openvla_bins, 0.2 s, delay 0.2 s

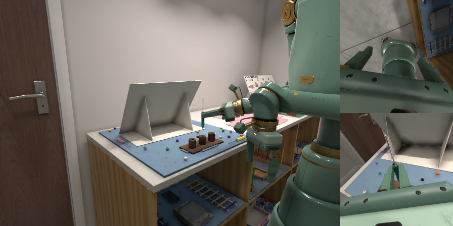R 149 8 834, -89 20 40, 36 -21 91, 13. L 271 164 598, 0 97 23, -9 -22 97, 110. Base. Camera 1142, 0 -97 -23

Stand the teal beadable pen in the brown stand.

129 131 129 128 128 128 19 128 128 128 128 128 128 255 128 128 128
